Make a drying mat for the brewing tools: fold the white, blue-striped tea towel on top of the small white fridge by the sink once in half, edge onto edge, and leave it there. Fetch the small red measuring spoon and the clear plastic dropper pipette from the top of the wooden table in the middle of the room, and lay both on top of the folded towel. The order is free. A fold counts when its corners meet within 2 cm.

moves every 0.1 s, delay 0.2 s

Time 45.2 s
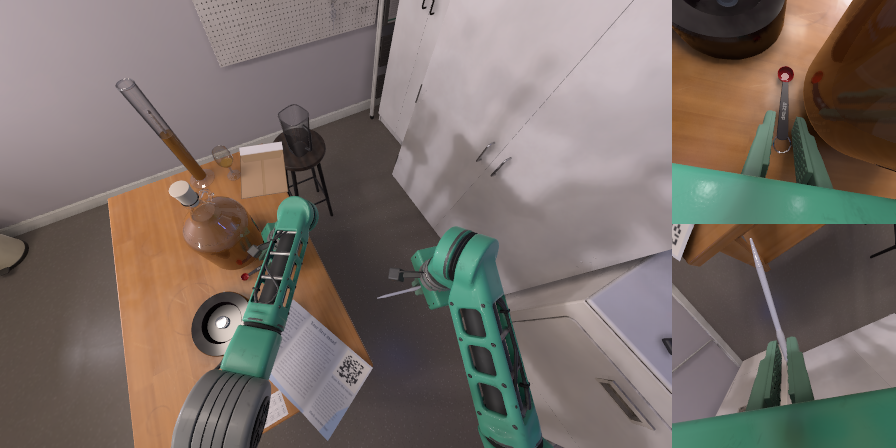C565 R548653277500600500477500597010e569613188 L443681299447581475457500590023e461607225 E488564

L499503500e499502499
Le500500499
hold
hold
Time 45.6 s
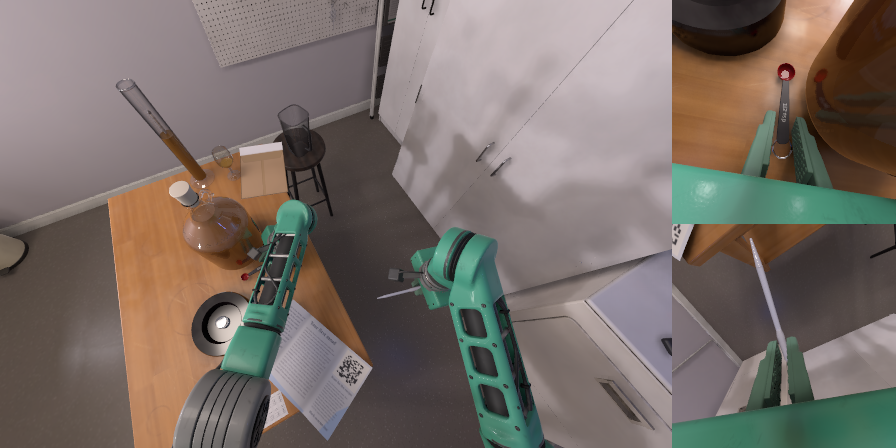C565 R548653277500600500477500597010e569613187 L442683299447581475457500590023e461608225 E488564

hold
L500501500
L500502500
L500503500
L500504500
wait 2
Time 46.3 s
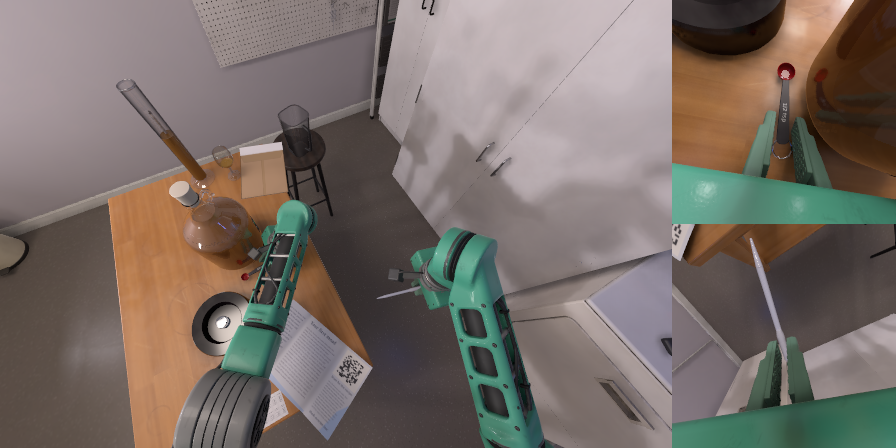C565 R548653277500600500477500597010e569613188 L442683299447581475457500590022e461608225 E488564

L500504499500500500490
hold
L500503500
L500502500
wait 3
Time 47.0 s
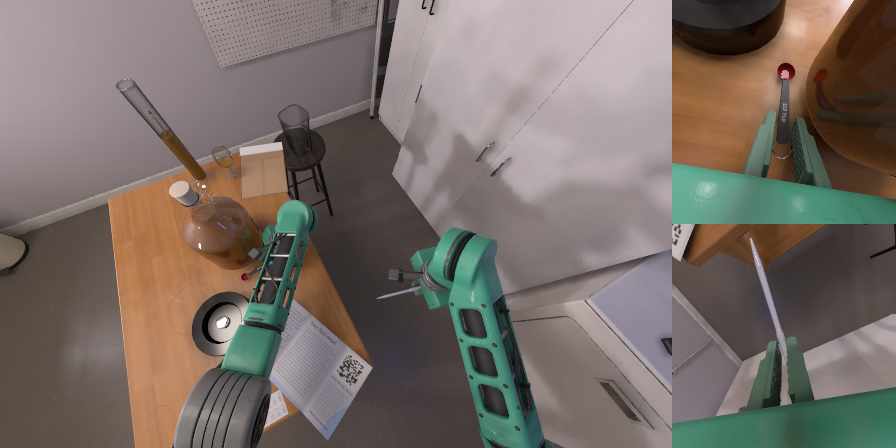C565 R548653277500600500477500597010e569613187 L442683299447581475457500590016e461608225 E488564

L500502499
L500503499
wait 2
L501498499
L502495499
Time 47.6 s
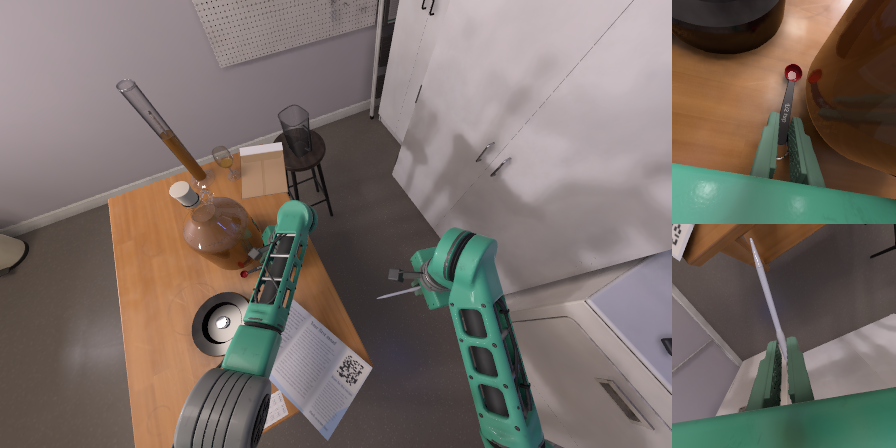C565 R548653277500600500477500597010e569613187 L442683299447581475457500590014e461608225 E488564

L505489499
L508483498
L512478494
L514476490500501500500
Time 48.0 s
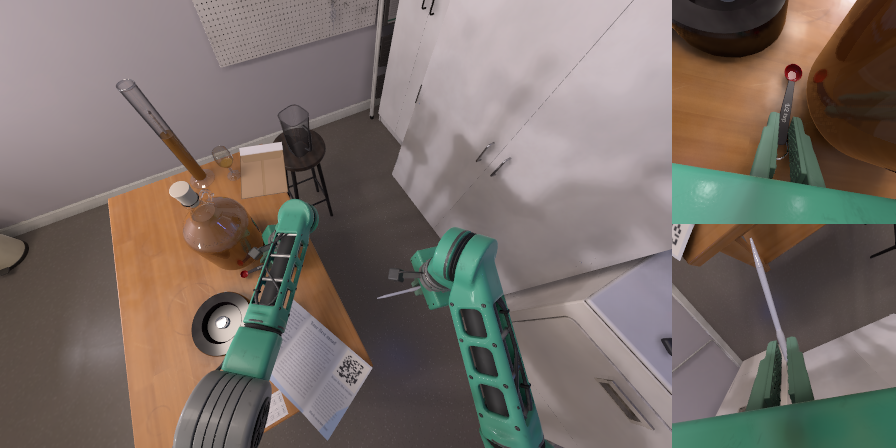C565 R548653277500600500477500597010e569613187 L444679299447581475457500590014e461607224 E488564

L515475487500503500500
L514475486500506500500
L509477483499511500500
L503478481499516500500
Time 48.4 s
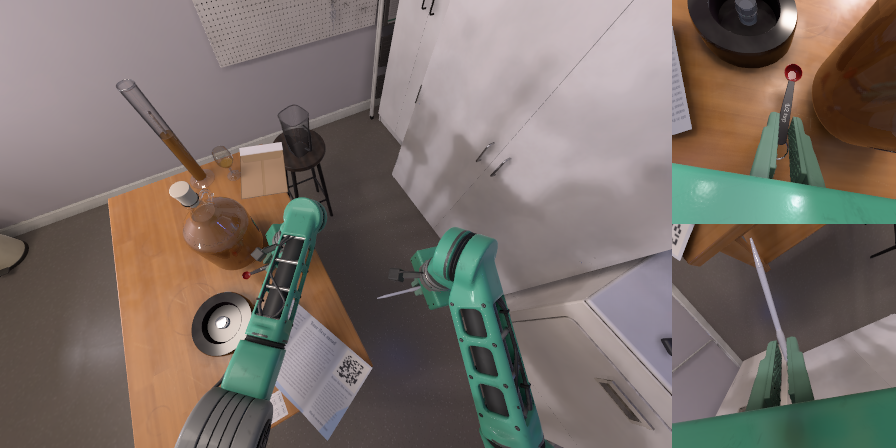C565 R548653277500600500477500597010e569613188 L450669294446581478461499592014e462607216 E488564

L493482479499518500500
L485486479500519501500
L479489480500519501500
L477491481499519501500
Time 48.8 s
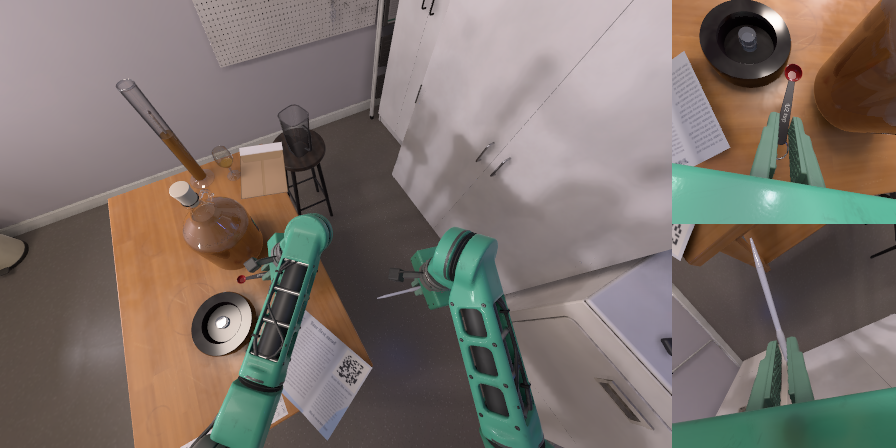C565 R548653277500600500477500597010e569613188 L448661285443582492486499599014e459609199 E488564

L477492481499518500500
L477493481499518500500e488502456
L478492481500518501500e489500456
L478492481500518501500
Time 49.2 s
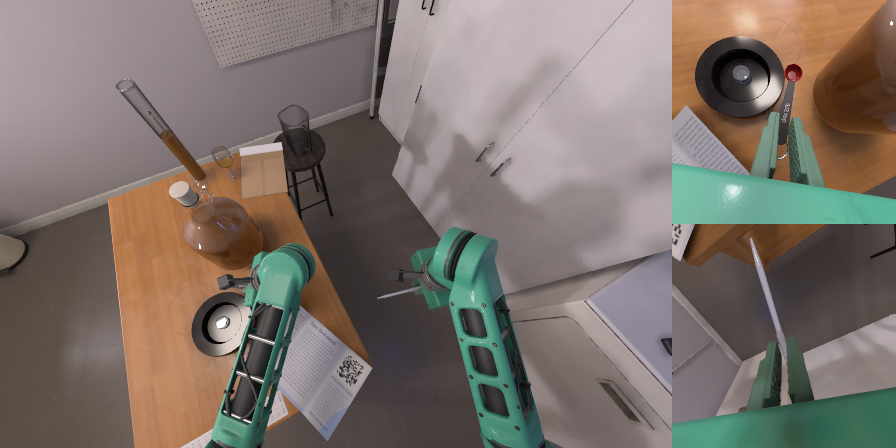C565 R548653277500600500477500597010e569613188 L439657277443582508513500599014e454612180 E488564

L478492481500519500500e492502455
L479492481500518500500
L481493483500516500500
L484494485500514500500
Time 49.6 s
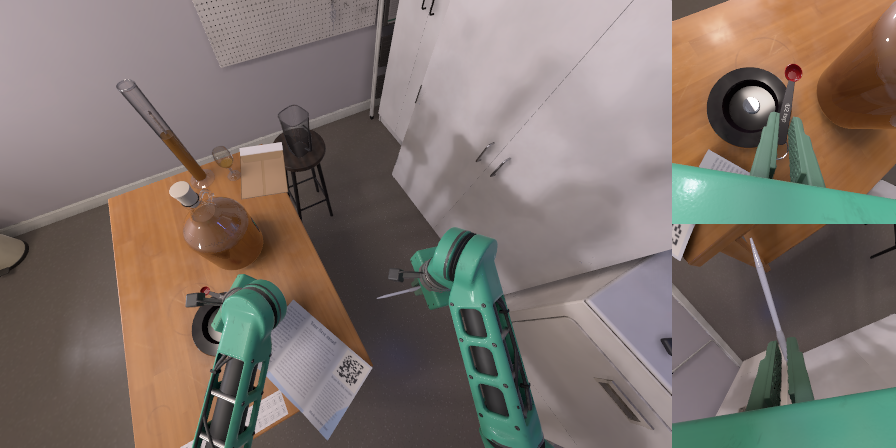C565 R548653277500600500477500597010e569613188 L430653269447581523539500592014e450611162 E488564

L488495489500511501500
L493496492500507501500
hold
hold
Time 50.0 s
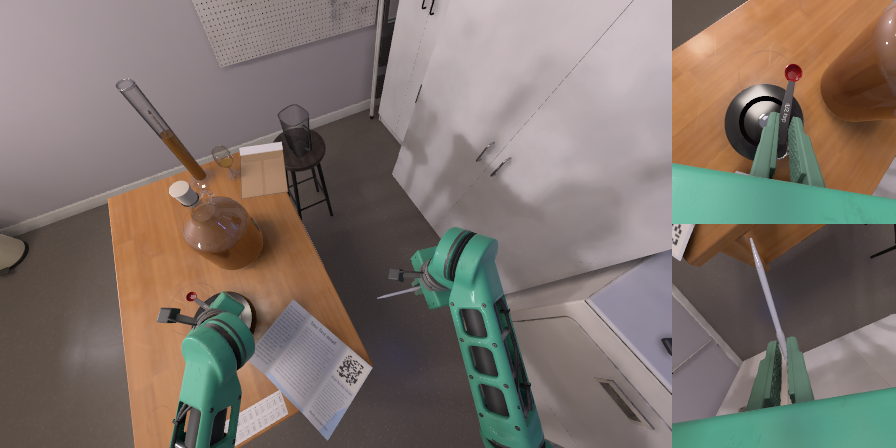C565 R548653277500600500477500597010e569613188 L425651264451581532554500584014e451610150 E488564

L499501500
L499500500
hold
B500502500
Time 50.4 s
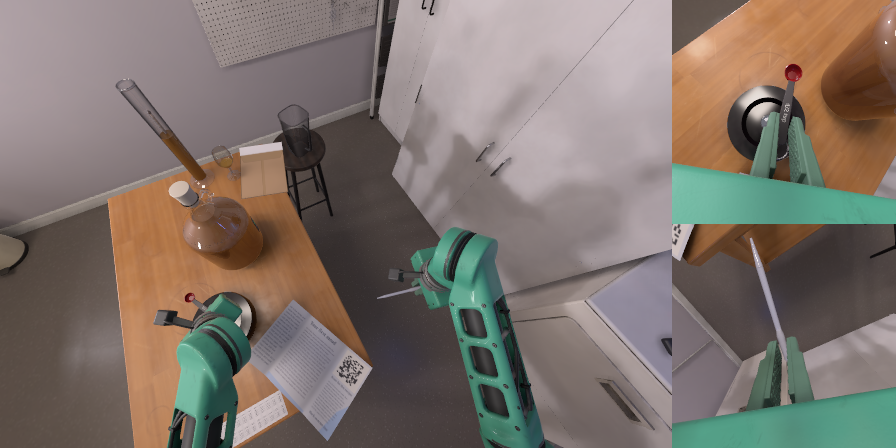C565 R548653277500600500477500597010e569613187 L424651264451581532554500584014e451610150 E488564

B499506501
B498512502
B498517504
B498521505
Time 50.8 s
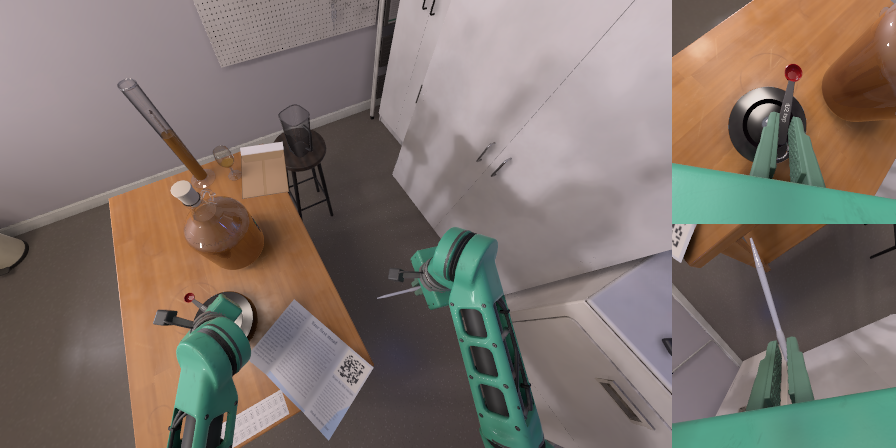C565 R548653277500600500477500597010e569613187 L424651264451581532554500584014e451610150 E488564

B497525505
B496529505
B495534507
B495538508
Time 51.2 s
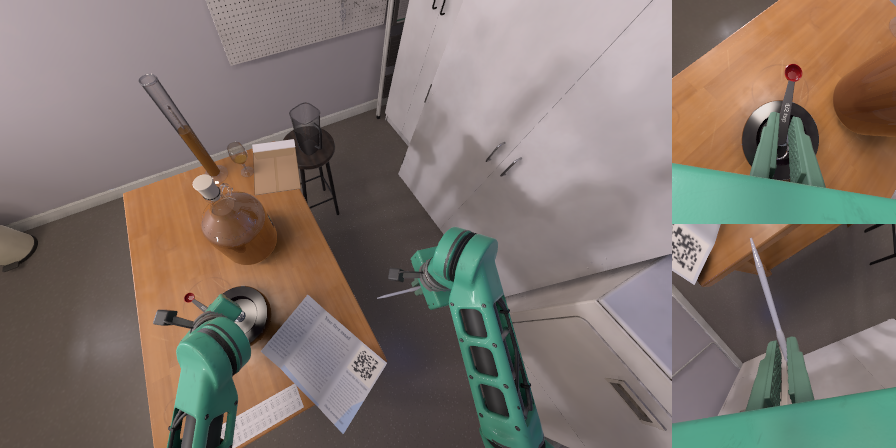C565 R548653277500600500477500597010e569613187 L424651264451581532554500584014e451610150 E488564

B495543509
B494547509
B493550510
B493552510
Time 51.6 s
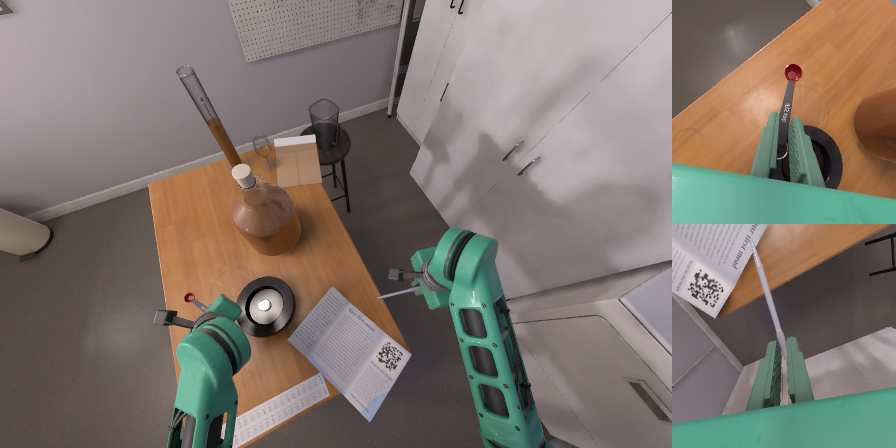C565 R548653277500600500477500597010e569613187 L424651264451581532554500584013e451610150 E488564

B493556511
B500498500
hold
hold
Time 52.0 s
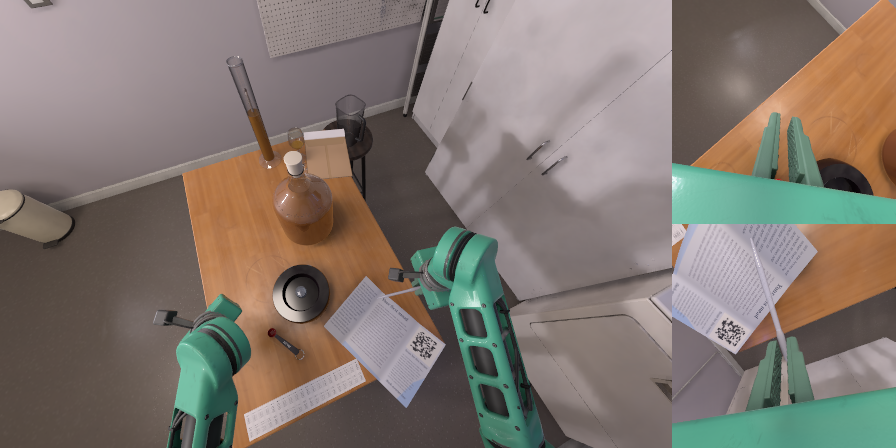C565 R546654276499600500478500597010e571612188 L422650263450580531554501584012e453610151 E488564

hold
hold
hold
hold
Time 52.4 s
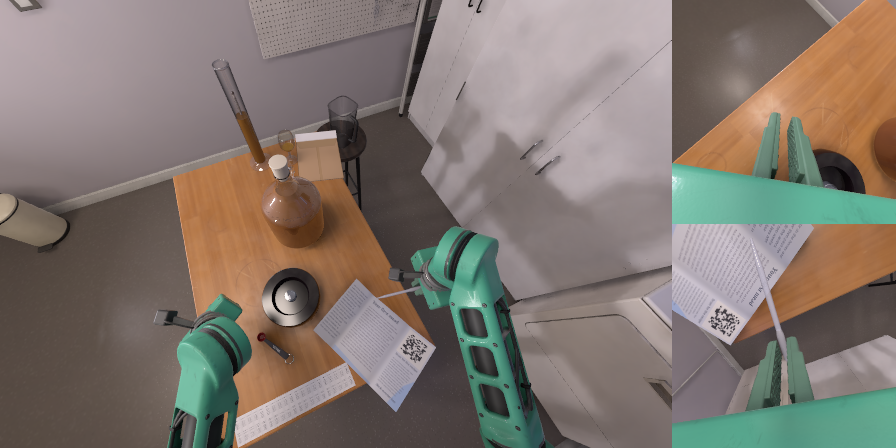C565 R548653276500600500477500597010e570613188 L423651264450581532554500584012e451610150 E488564

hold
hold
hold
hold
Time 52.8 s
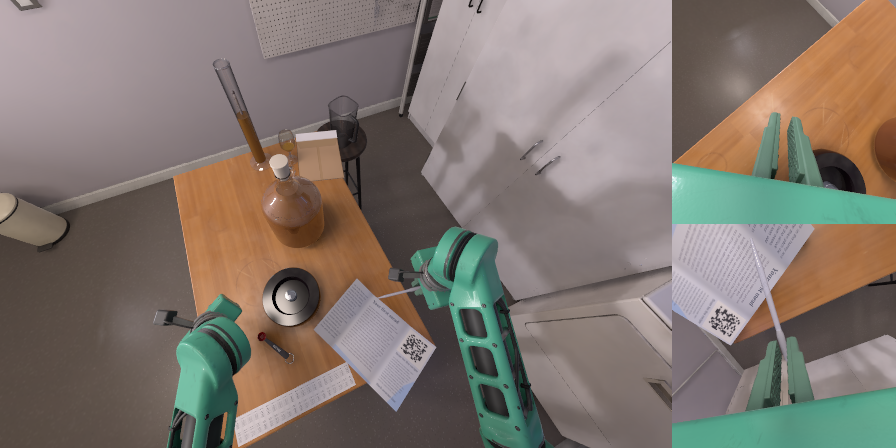C565 R548653277500600500477500597010e569613187 L424651264451581532554500584012e451610150 E488564

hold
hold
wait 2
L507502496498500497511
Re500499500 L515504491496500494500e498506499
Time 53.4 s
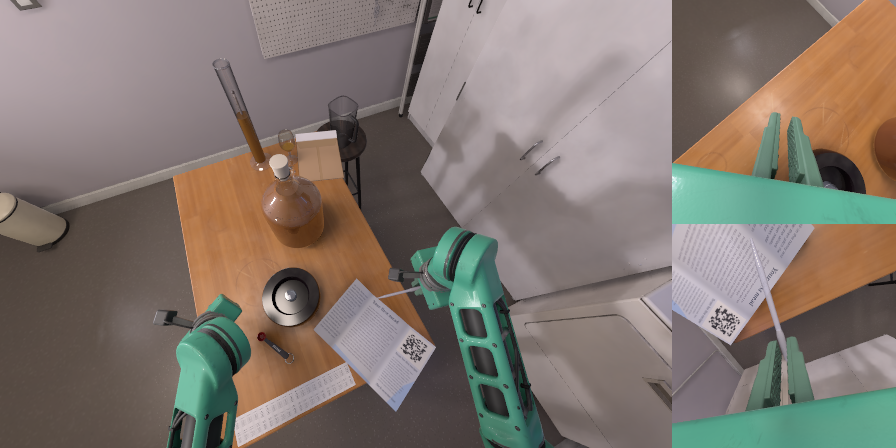C565 R548653277500600500477500597010e569613187 L424651264451581532554500584012e451610150 E488564

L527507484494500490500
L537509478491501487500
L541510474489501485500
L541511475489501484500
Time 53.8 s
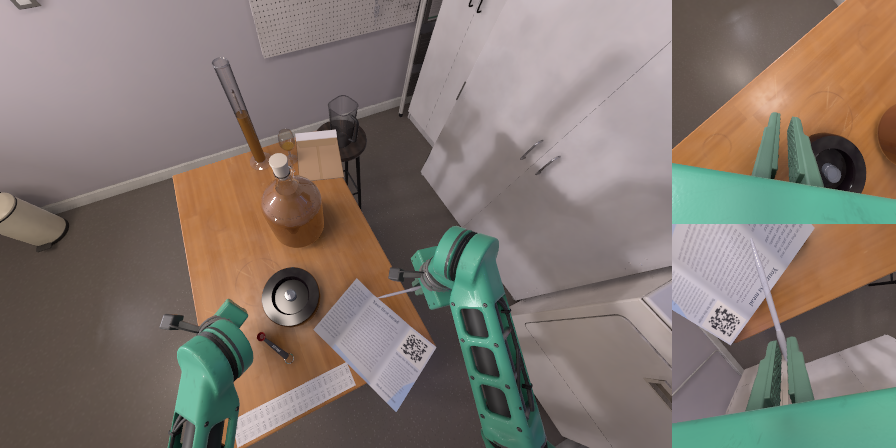C565 R548652277500600500477500597010e569612187 L435653258462589525555500584015e450611149 E488564

L542513474489500484500
L540515475490500484500
L535523479490501484500
L529531482490501485500
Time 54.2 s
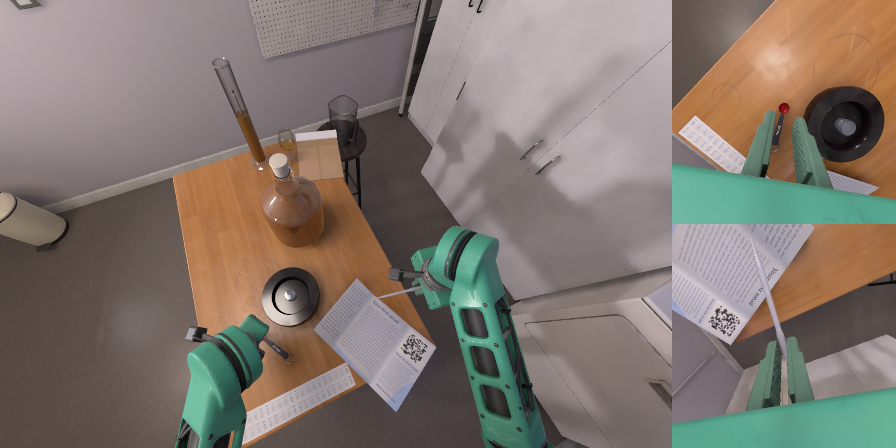C565 R548652277500600500477500597010e569612187 L452658247483598511555500583023e448611148 E488564

L518534489492500489500
L509532494495500493500
L503525498
L501516500
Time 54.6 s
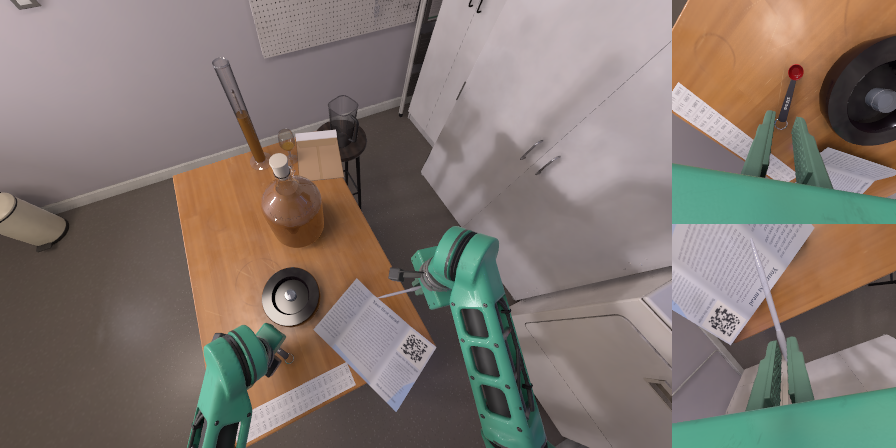C565 R548652277500600500477500597010e569612187 L460671242499600500556501583023e449614149 E488564

L500508500
hold
hold
hold
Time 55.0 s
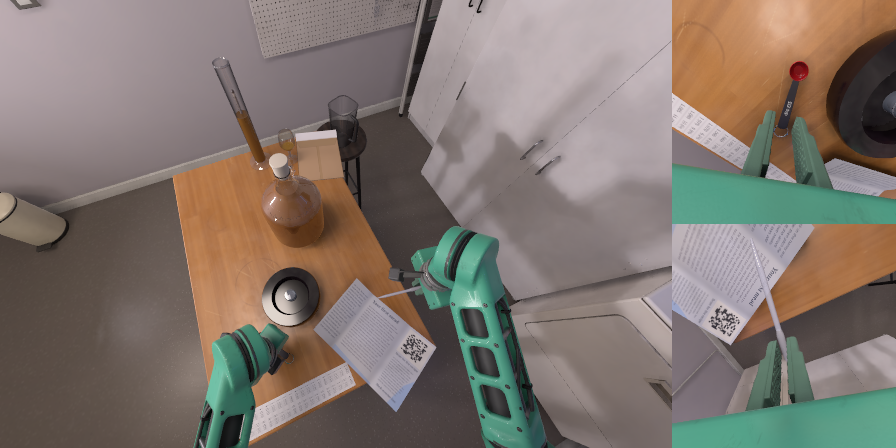C565 R548652277500600500477500597010e569612187 L460676242500600500556500583023e449615148 E488564

L499505502
L498510503500499499500
Re500499500 L498512503e501509502
L498512503500499500500
L499511502
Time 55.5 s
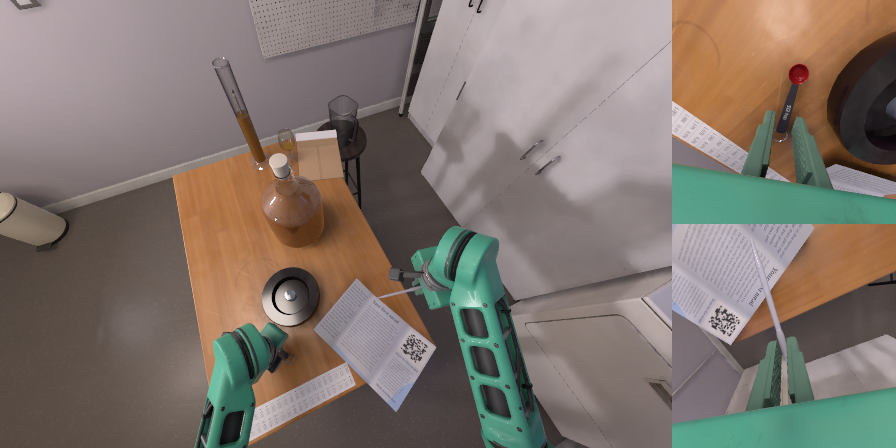C565 R548652277500600500477500597010e569611187 L460679243501600500555500583023e449616149 E488564

L500509501
L500507500
L500505500
hold
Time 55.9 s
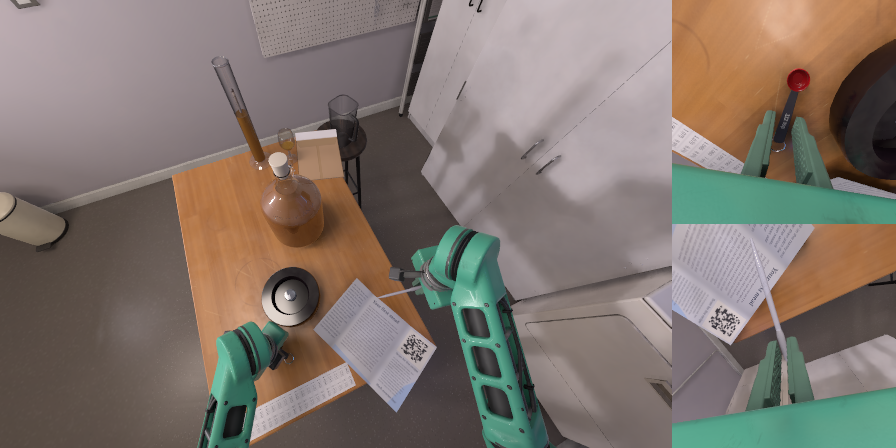C565 R548652277500600500477500597010e569611187 L459682244500600500555500584023e450618150 E488564

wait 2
L500501500
L500502500
L500503500
L500503500
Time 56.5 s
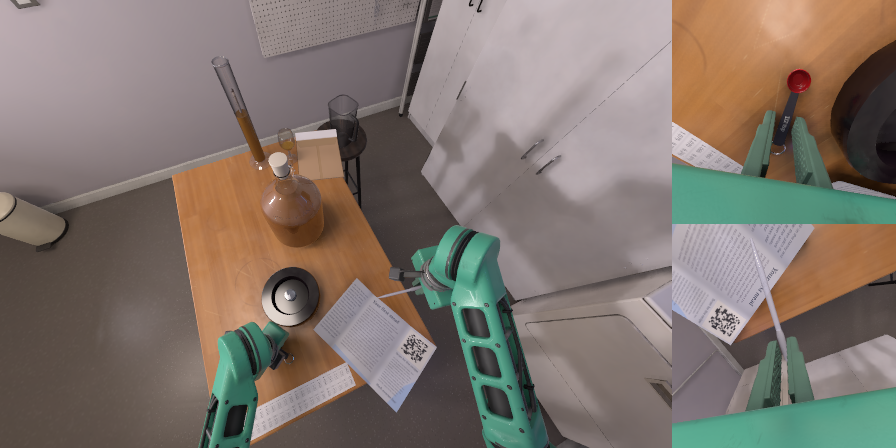C565 R548652277500600500477500597010e569611187 L459683244500600500555500584023e450618150 E488564

L500502500
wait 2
L500502500500500500490
L500502500500500500490
L500502500500500500490
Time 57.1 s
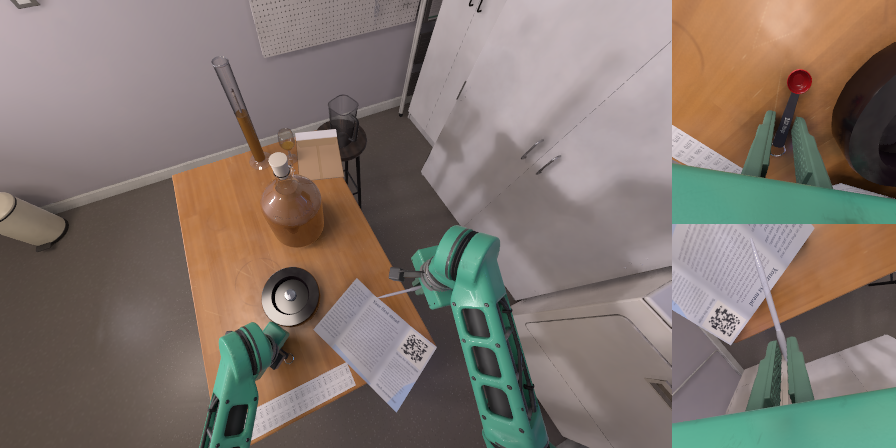C565 R548652277500600500477500597010e569611187 L459683244500600500555500584023e450618150 E488564

hold
L500501500500500500495
hold
L500502500
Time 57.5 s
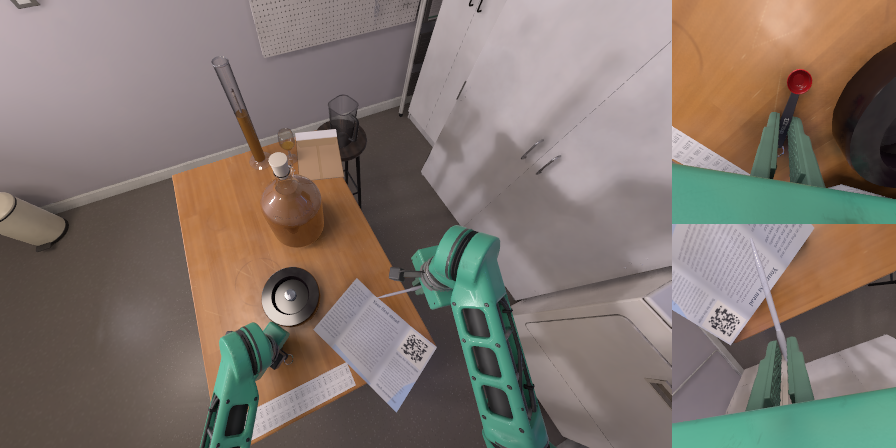C565 R548651277500600500477500597010e569611187 L459684244500600500555500584013e450618150 E488564

hold
hold
hold
L500503500
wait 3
L500494500
Re500499500 L500486500e500504499
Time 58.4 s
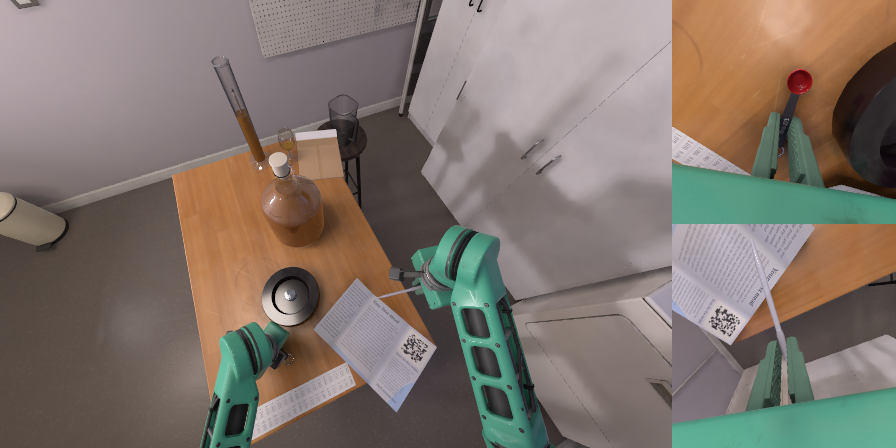C565 R548652277500600500477500597010e569611187 L459684244500600500555500584013e450618150 E488564

L500473501
L499463500
L494454503
L486453505
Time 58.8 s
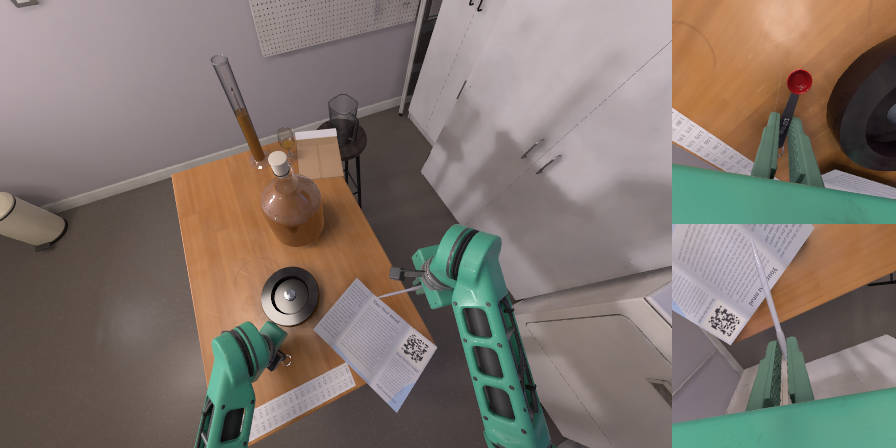C565 R548651277500600500477500597010e569610187 L459673244500600500555500584013e450617150 E488564

L473460510
L462470515
L459480516
L462487515
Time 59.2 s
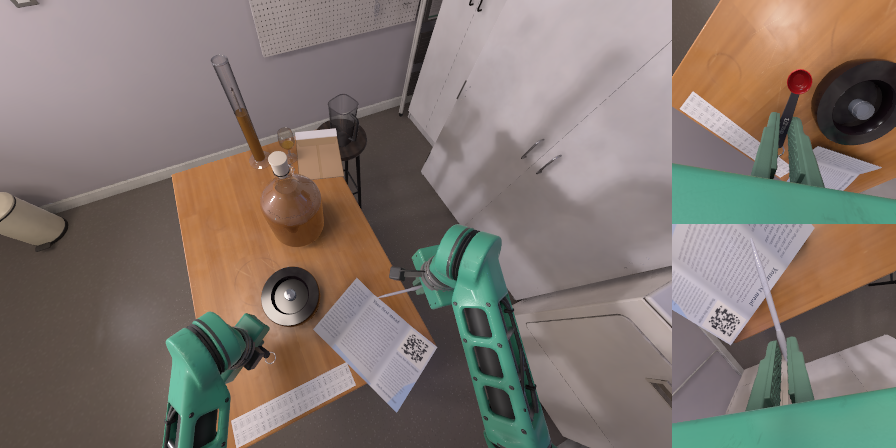C565 R548651277500600500477500597010e569610187 L449657247501600500555500584013e452613155 E488564

L471492510
L482495507
L491498504
hold
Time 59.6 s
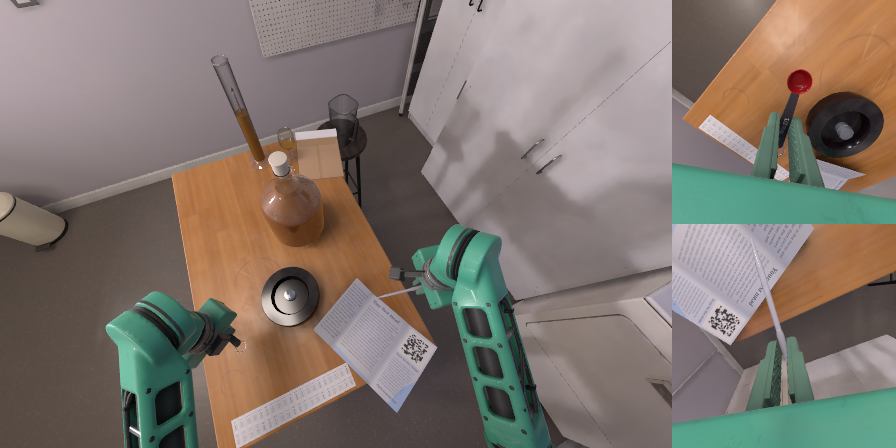C565 R548651277500600500477500597010e569610187 L437652252501600500555500584013e454612162 E488564

hold
L500500499
hold
L500500500500499500500 B500502501
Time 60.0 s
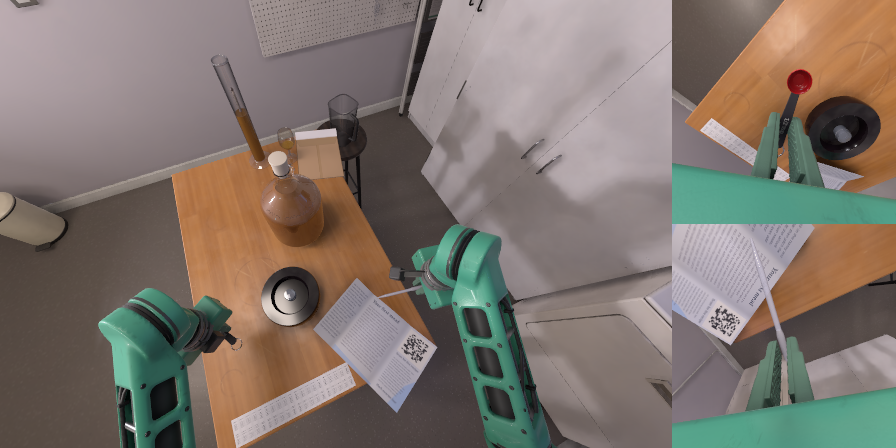C565 R548651277500600500477500597010e569610187 L436652253500600500555500584013e454612163 E488564

B499507501
B499512502
B499517503
B498522505
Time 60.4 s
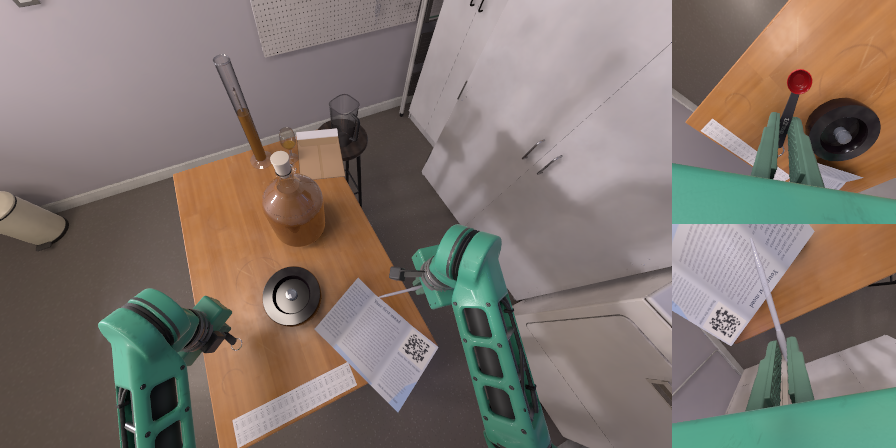C565 R548651277500600500477500597010e569610187 L436652253500600500554500584013e454612163 E488564

B497527506
B497532507
B497536507
B497540508
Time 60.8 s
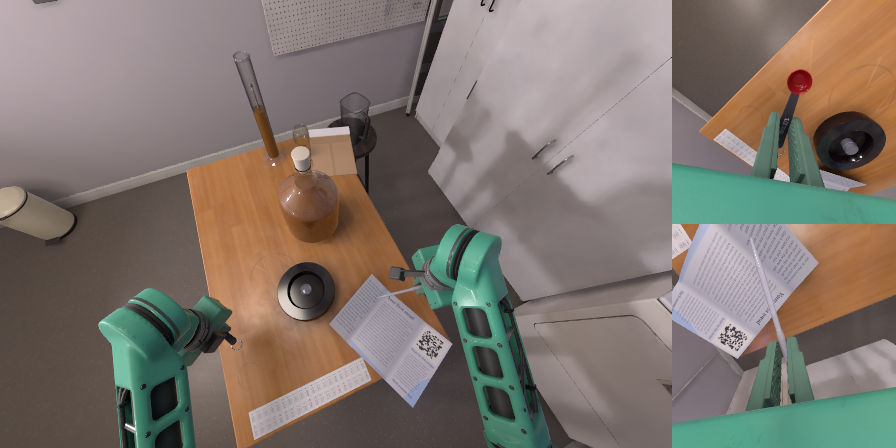C565 R548651277500600500477500597010e569610187 L436652252500600500554500584013e454612163 E488564

B496544509
B496548510
B495553511
B495556512
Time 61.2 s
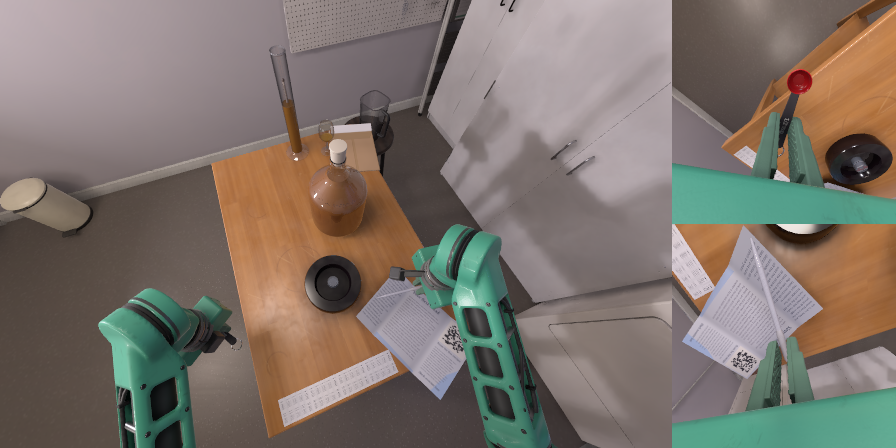C565 R548651277500600500477500597010e569610187 L436652253500600500554500584013e453612163 E488564

B494560513
B494562513
B494565514
B494567514
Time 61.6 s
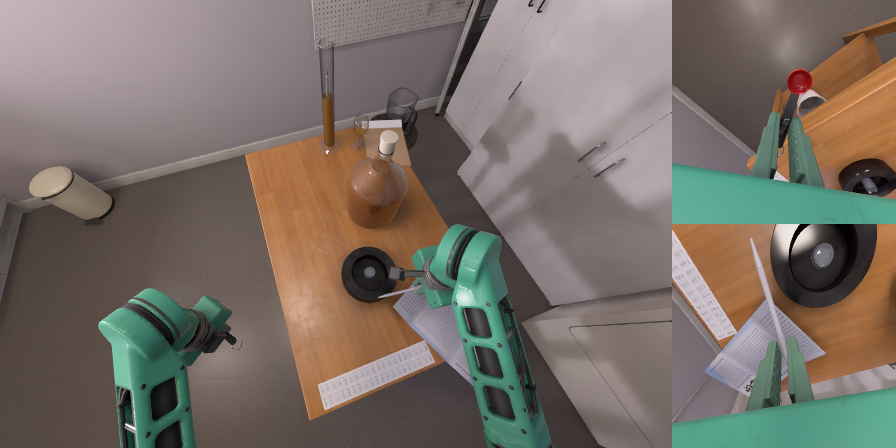C565 R548651277500600500477500597010e569610187 L436652253500600500554500584013e454612163 E488564

B493570515
B493572515
B493574515
B493575515
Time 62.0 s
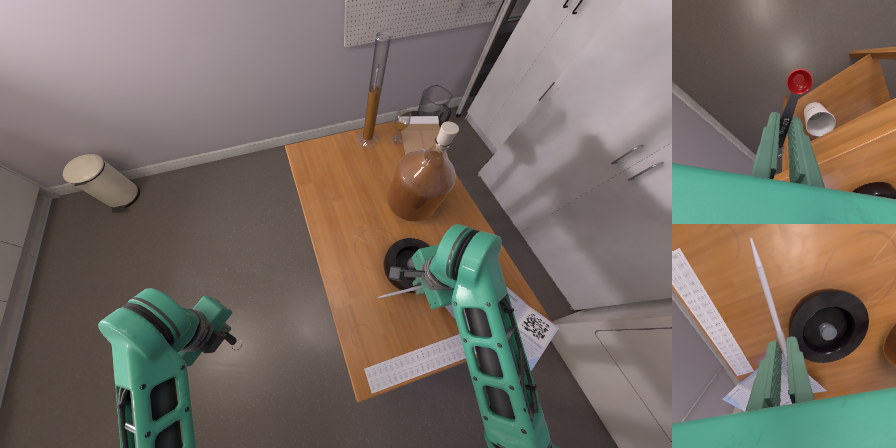C565 R548651277500600500477500597010e569610187 L436652253500600500554500584013e454612163 E488564

B493576516
B493576516
B492577516
B492576516
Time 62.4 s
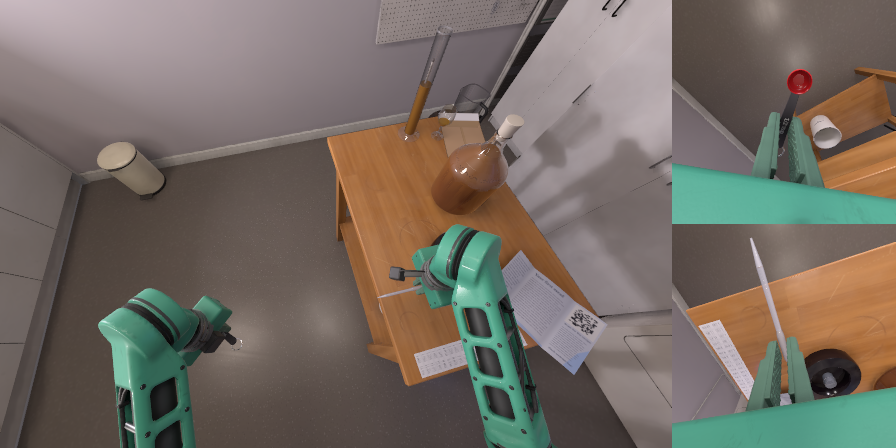C565 R548651277500600500477500597010e569610187 L436652253500600500554500584013e454612163 E488564

B493576516
B493576516
B493575516
B493574516
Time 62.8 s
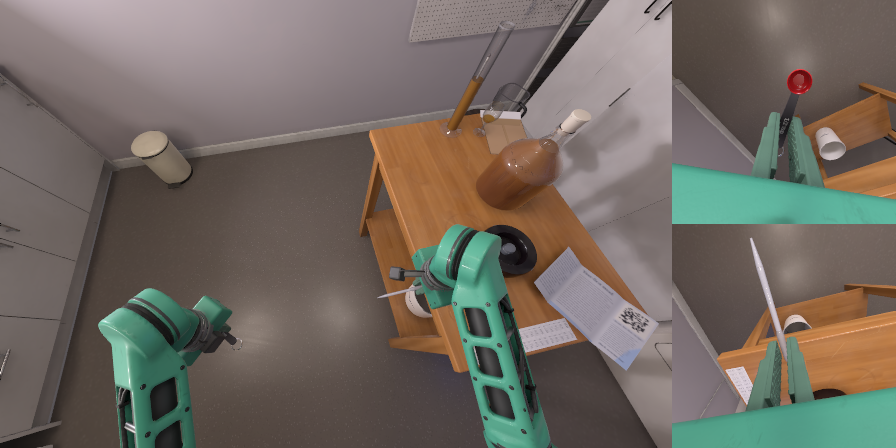C565 R548651277500600500477500597010e569610187 L436652253500600500554500584013e454612162 E488564

B493571515
B493569514
B494567514
B494565514
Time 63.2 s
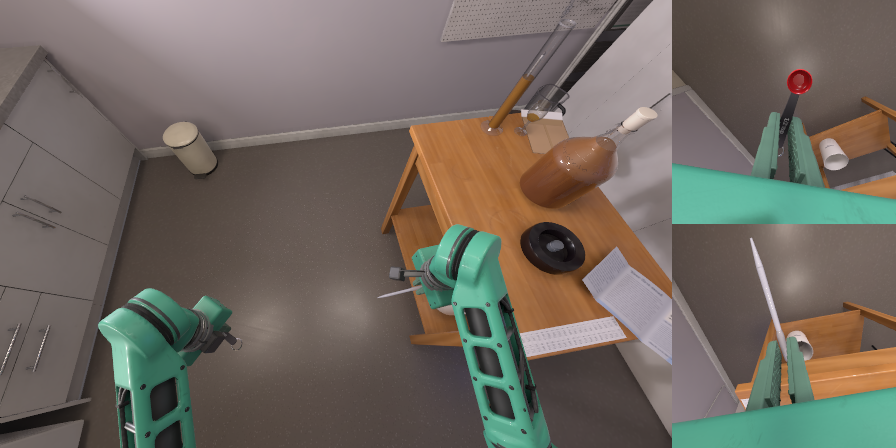C565 R548651277500600500477500597010e569610187 L436652253500600500554500584013e454612163 E488564

B494561513
B495558512
B495555511
B495552511
